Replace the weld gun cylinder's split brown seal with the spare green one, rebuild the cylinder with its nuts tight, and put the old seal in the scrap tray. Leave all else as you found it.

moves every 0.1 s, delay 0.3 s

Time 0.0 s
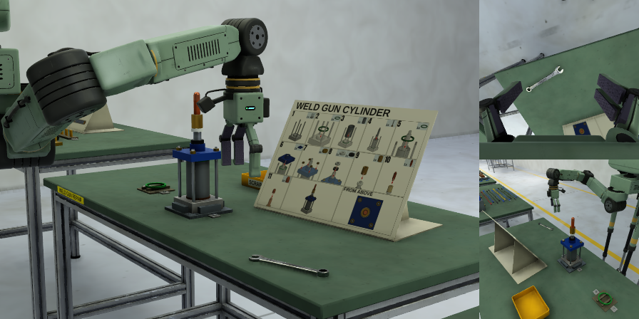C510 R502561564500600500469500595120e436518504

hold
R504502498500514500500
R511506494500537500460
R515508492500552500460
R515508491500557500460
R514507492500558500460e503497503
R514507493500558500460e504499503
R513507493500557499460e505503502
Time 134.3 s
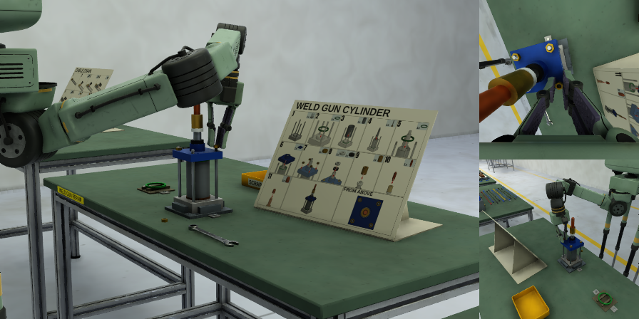C510 R486560664485599503593513535013e478518575

R503489498500501500500
R508490490499507499500
R512495482498514499500
R512502476498522499500
R509511475497528498500
R505525474497538498500
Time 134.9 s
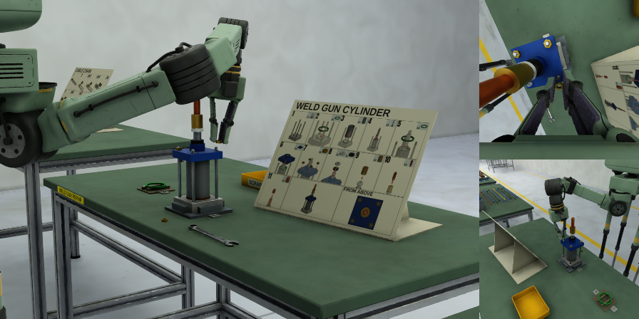C510 R489557661487599503595512529013e477516574

R502537473497547497500e492507466
R499544473497554497500e492511465
R497547474498556498500
R496546474500556498500e487505469
R495545473501554498500e489516468
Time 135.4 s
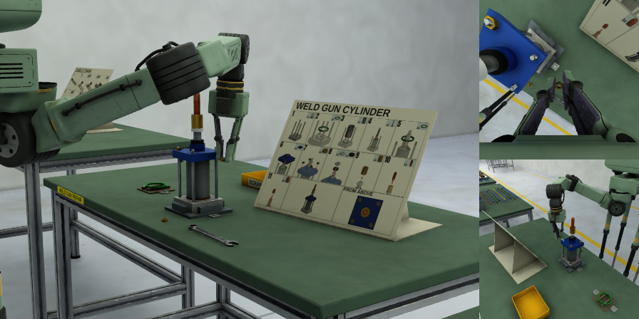C510 R492569647493600505593508463013e473516559

R496543476501544499500e492519473
R497540482501531499500
R498531490500517499500
R499520496
R500509500500501500500
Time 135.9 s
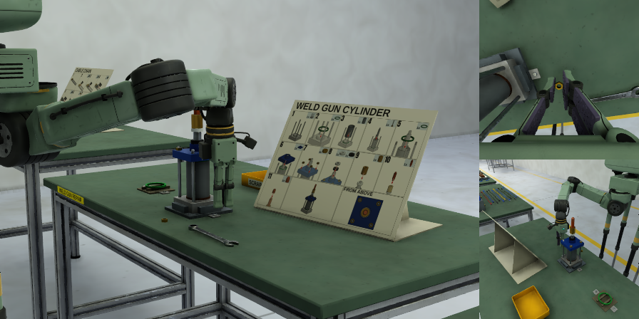C510 R490592634502600507528506404013e468522543

hold
R500500500
hold
R500500500500500500510
R500500500500500500506
hold
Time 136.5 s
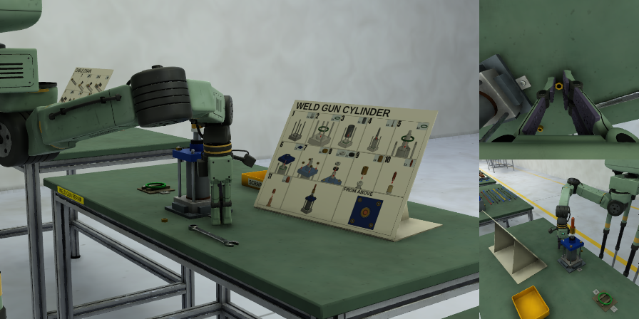C510 R489600633503600507518507402013e467525541

hold
R500499500
R501489501
R503478505
R509471514
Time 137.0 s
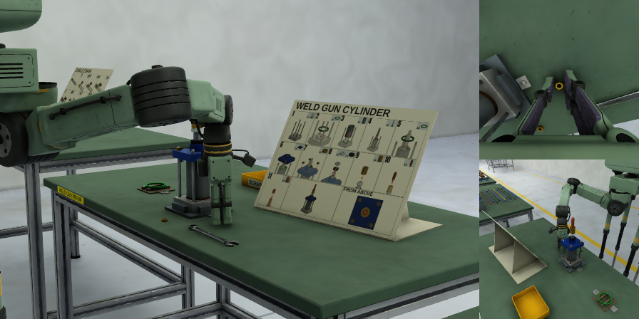C510 R489600633503600507518507402019e467525541

R514469523
R518467532500499500500
R518468535499497500500
R515467537498491500500e515494541
R510467539497485500500e517504543
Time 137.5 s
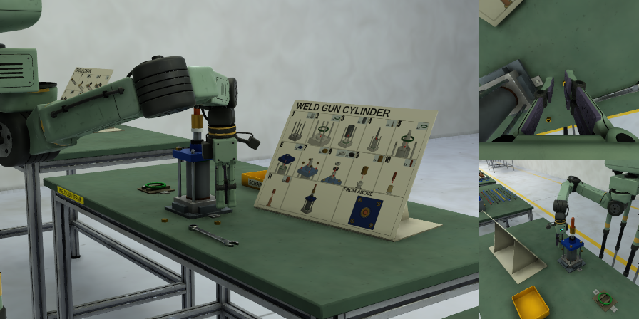C510 R493589638503600507518507402019e469520546

R504467538496478500500e515504546
R498466539494471500500
R490468538493466500500
R483470537493464502500
R477477530493466503500
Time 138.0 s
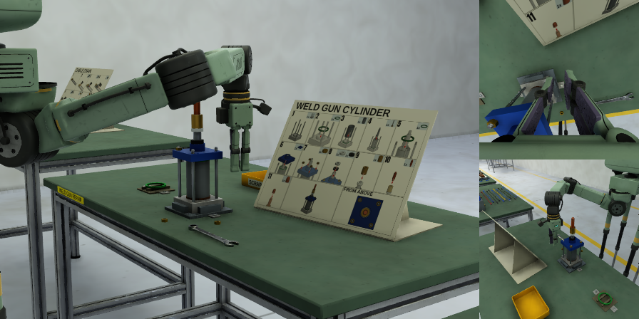C510 R499571657501600503538503408019e477518568

R472483524494469503500e495489535
R465492518495472503500e495492526
R464499512496476503500
R471505506497483503500
R482508501498491502500
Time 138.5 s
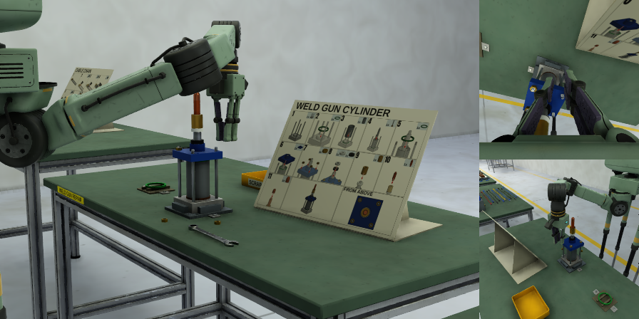C510 R490557675498600491585496447019e477513593

R492507499499496502500
R498503500500499501500
hold
hold
hold
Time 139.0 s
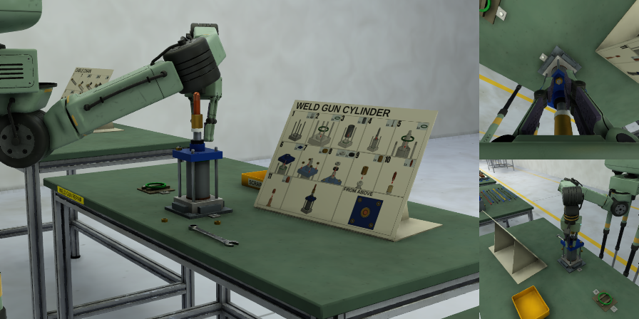C510 R477559678498599485596498472019e477513598

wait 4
R500506499
R501512499500500500491
R501510500
hold
R500500500
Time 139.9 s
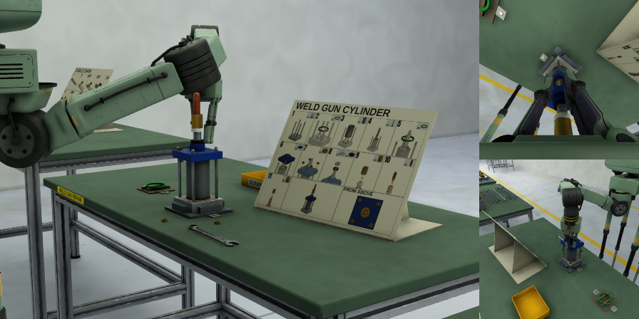C510 R477561678497599485596498472019e477514597

R500500500500496500500
R499500500501478503500
R498500500501459506497
R498500499501449508506e504510501
R498500499501447508500e501502500
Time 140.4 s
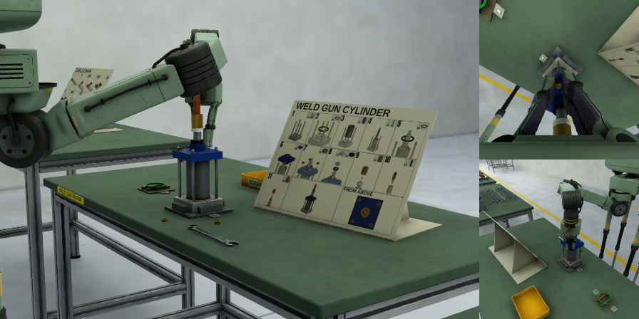C510 R477562678498599485597499477013e477515597

R498500498501447508500
R499500498501448508500e499497498
R499500498501447508500e499497498
R499500497501447508500e500500498
R500500497501448507500e500499498
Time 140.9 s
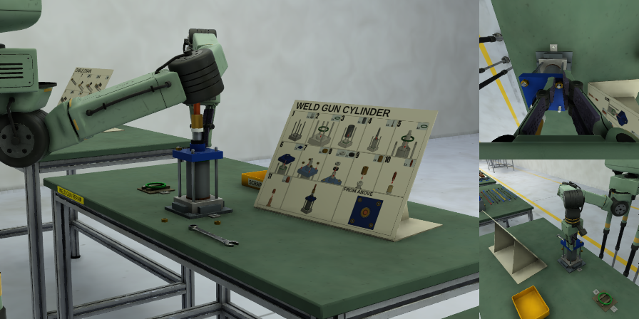C510 R476562677498599486577511563013e479519597

R501501497501447508500
R501501497501448508500e499497497
R502501497501447508500
R502501498501447507500e499497497
R502501498501452507510e499496498
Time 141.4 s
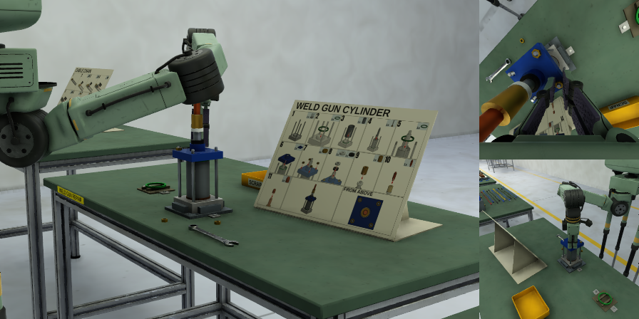C510 R476562676497599486491514599013e479519596

R502501499500469504506
R501501500500487502500
hold
R499501500500505499500
R499501501499526496500
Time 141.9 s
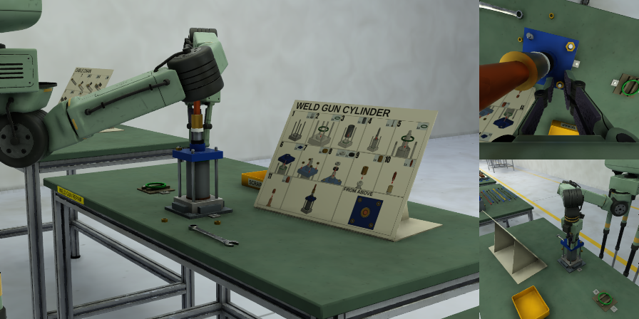C510 R477562675498599486424508565019e479517595

R498501502498547493500
R499501503498559492500
R500502503499562491500e491479500
R500501503499562491500e494487501
R501501502498562491500e496492502
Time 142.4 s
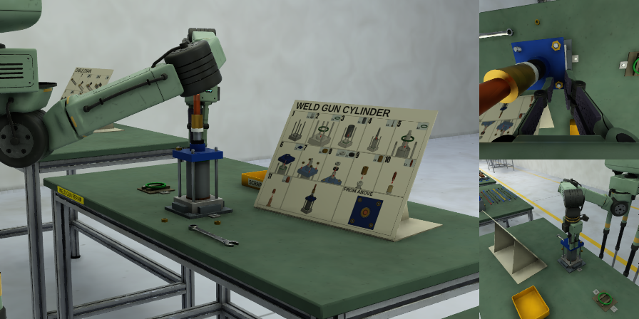C510 R476562676498599485459513590019e478515595

R501502503498561491500e500500503
R503502502498561491500e500500502
R503501502499561491500e501503501
R503501501499562491500e499499500
R505501499498561491500e501502500
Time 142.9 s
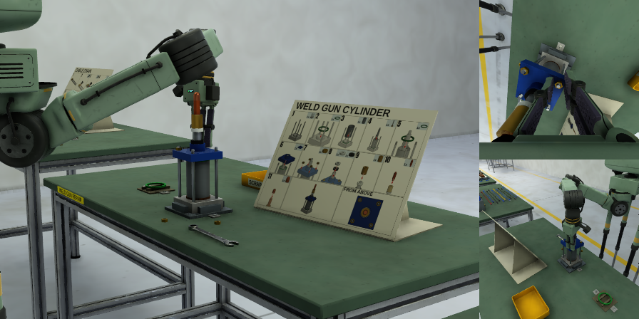C510 R476562677498599485565513575019e475509596

R506500497497562491500e499497499
R504500498498562491500e500500499
R502500499499558491500e499497499
R502500500499536494500
R501500500
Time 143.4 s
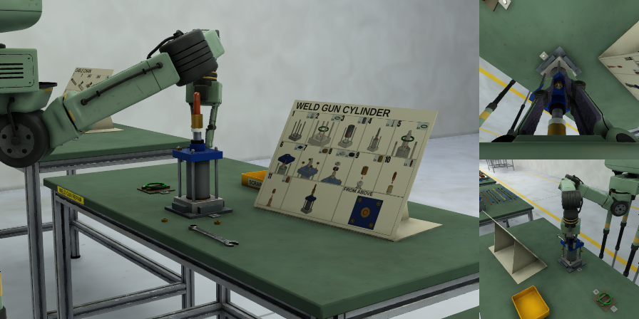C510 R478562677497599485596499474019e475509597

R500501500500502499500
hold
R500500500500500500500
hold
R500501500500500500491
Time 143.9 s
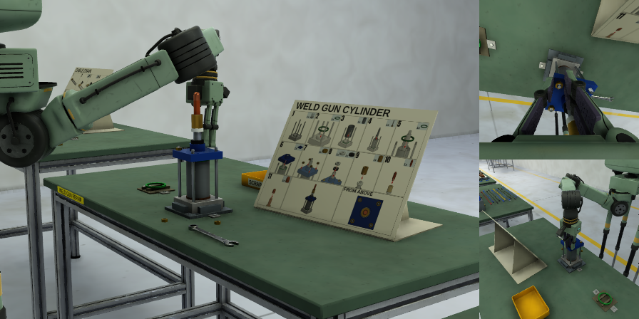C510 R478562677498599486576492436019e474508596

hold
hold
hold
R500501500
hold
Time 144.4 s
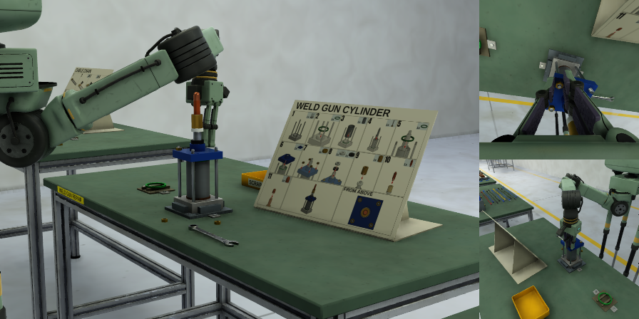C510 R478562677498599486576492435014e474508596

R500501500500496501497
R499501500500475504497
R498501501501453507497
R497501501501441509497
R497501500502439509506
R497500499502439509500
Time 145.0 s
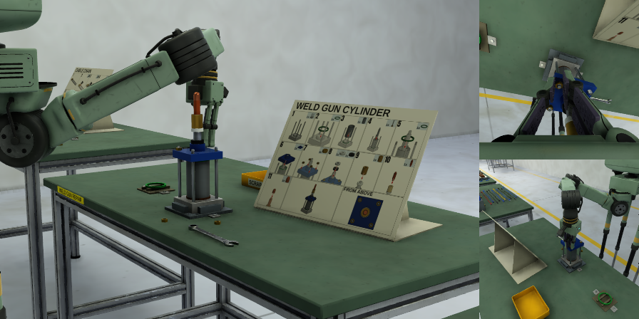C510 R478562678497599486584494446013e475509596

R498500498501439509500e505514501
R498500498501440509500e501503500
R499500498501439509500e500500498
R499500497501439509500e499497497
R500500497501439509500
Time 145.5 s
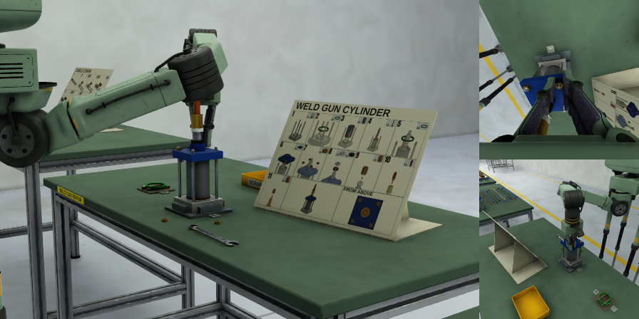C510 R476562677498599486586509550013e479518597

R501500497501439509500e500499497
R501500497501440509500e500499497
R502500497501439509500e499496497
R502500498501442509510e500500498
R502501499501463505506
